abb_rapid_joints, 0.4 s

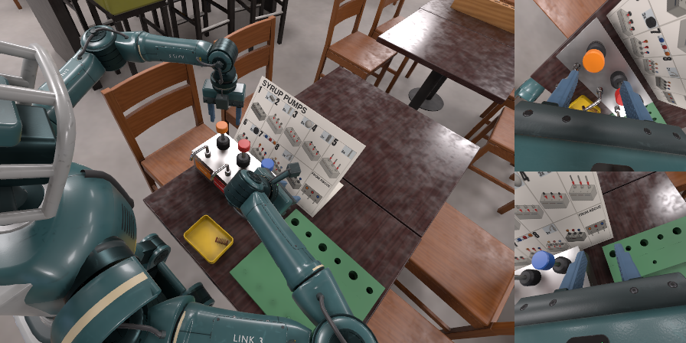R joints 107 56 -102 133 -127 84 -89, 469 -217 244, 69 -13 -71, -18 -98 0, 44. L joints 104 21 -93 78 -78 95 -84, 516 79 256, 0 0 -100, 62 -79 0, 66. Torso joints 340. Base. Camera 122 -376 850, 45 35 -82, 69 -72 7
T_ROB_R: MoveAbsJ [106.7,56.2,-102.2,133.4,-127.2,83.7,-89.3], vmax, fine, tool0;
T_ROB_R: g_MoveTo 44.1;
T_ROB_L: MoveAbsJ [103.6,20.9,-92.5,78.2,-78.2,94.8,-84.3], vmax, fine, tool0;
T_ROB_L: g_MoveTo 65.6;
Set_torso [340.0];
Set_base [0.0,0.0,0.0];

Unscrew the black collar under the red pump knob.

T_ROB_L: MoveAbsJ [100.4,13.7,-90.0,73.6,-81.0,95.3,-127.7], vmax, fine, tool0;
Set_base [0.1,0.0,0.0];
